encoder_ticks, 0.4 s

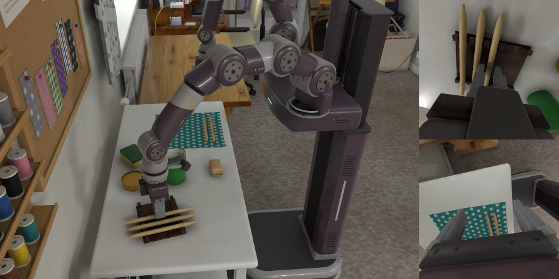R joints 14 17 29 119 -1 15 -103, 341 -257 111, -1 0 -100, -100 1 1, 94. L joints 23 57 19 62 0 41 -10, 525 391 40, 1 1 -100, 23 -97 -1, 20. Torso joints 728. Base. Camera 435 1219 833, -6 -83 -56, -100 7 -1
2204,2245,2377,3401,2042,2222,879,94,2314,2699,2259,2756,2044,2517,1936,20,728,0,0,2048

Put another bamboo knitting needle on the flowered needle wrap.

2204,2244,2377,3401,2042,2222,879,94,2314,2721,2263,2745,2044,2502,1936,20,728,0,0,2048
